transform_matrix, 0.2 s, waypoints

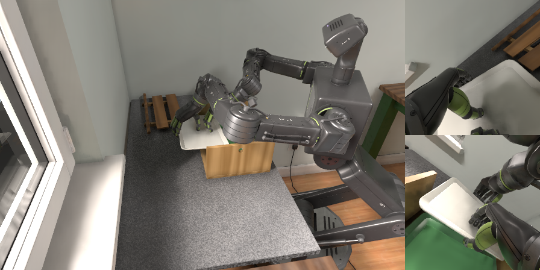R 448 106 110, 15 14 -98, 89 42 20, 36, tips 15 16 125, 21 66 124, 4 67 124, -13 66 122, -28 68 109. L 558 144 111, -6 -4 -100, -90 -42 7, 70, tips 15 -4 124, 21 -90 125, 4 -88 125, -13 -88 122, -28 -91 109. Base. Camera 228 1019 763, 23 -77 -59, -96 -28 -1
right matrix: -0.435 0.887 0.154 0.448 0.899 0.417 0.136 0.106 0.056 0.198 -0.979 0.110; gripper: 0.036; thumb: 0.015 0.016 0.125; index: 0.021 0.066 0.124; middle: 0.004 0.067 0.124; ring: -0.013 0.066 0.122; little: -0.028 0.068 0.109
left matrix: 0.426 -0.903 -0.057 0.558 -0.905 -0.424 -0.036 0.144 0.008 0.067 -0.998 0.111; gripper: 0.070; thumb: 0.015 -0.004 0.124; index: 0.021 -0.090 0.125; middle: 0.004 -0.088 0.125; ring: -0.013 -0.088 0.122; little: -0.028 -0.091 0.109
base: 0.000 0.000 0.000

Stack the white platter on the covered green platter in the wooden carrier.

right matrix: -0.432 0.889 0.153 0.406 0.900 0.415 0.131 0.084 0.053 0.195 -0.979 0.112; gripper: 0.020; thumb: 0.016 0.035 0.122; index: 0.021 0.065 0.124; little: -0.027 0.068 0.109
left matrix: 0.424 -0.903 -0.066 0.510 -0.905 -0.423 -0.029 0.120 -0.002 0.073 -0.997 0.112; gripper: 0.055; thumb: 0.015 -0.003 0.124; index: 0.020 -0.079 0.125; middle: 0.004 -0.086 0.125; ring: -0.013 -0.086 0.121
